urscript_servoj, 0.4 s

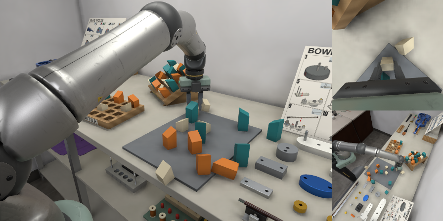R joints 62 66 28 51 -28 68 -19, 483 -542 41, -1 0 -100, -35 -94 0, 31. Torso joints 544. Base. Camera -256 -128 406, 85 -34 -41, -38 -92 -4
servoj([1.0802, 1.1540, 0.4836, 0.8893, -0.4803, 1.1931, -0.3261])
rq_move(183)
set_torso([0.544])
set_base([0.000, 0.000, 0.0000])

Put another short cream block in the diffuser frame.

servoj([1.0932, 1.1457, 0.5219, 0.8913, -0.5113, 1.2127, -0.3289])
rq_move(207)
set_torso([0.546])
set_base([0.000, 0.000, 0.0003])
